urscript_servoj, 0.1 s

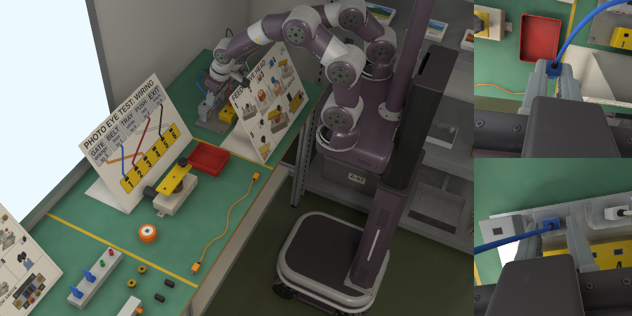R joints -18 46 47 41 -19 22 34, 620 -40 106, 42 0 -91, 1 -100 0, 32. L joints 3 6 40 86 2 34 -5, 499 206 288, 25 -1 -97, -1 -100 1, 17. Torso joints 810. Base. Camera -186 1374 1456, 31 -61 -73, -89 -46 1
servoj([-0.3078, 0.8114, 0.8259, 0.7170, -0.3336, 0.3911, 0.5847]) # right
rq_move(168) # right
servoj([0.0473, 0.1036, 0.6904, 1.4952, 0.0357, 0.5983, -0.0841]) # left
rq_move(209) # left
set_torso([0.810])
set_base([0.000, 0.000, 0.0000])

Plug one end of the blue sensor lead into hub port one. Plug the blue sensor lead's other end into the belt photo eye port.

servoj([-0.3090, 0.8125, 0.8269, 0.7145, -0.3390, 0.3921, 0.5902]) # right
servoj([0.0477, 0.1048, 0.6905, 1.4943, 0.0360, 0.5980, -0.0846]) # left
rq_move(255) # left
set_base([0.000, 0.000, -0.0004])
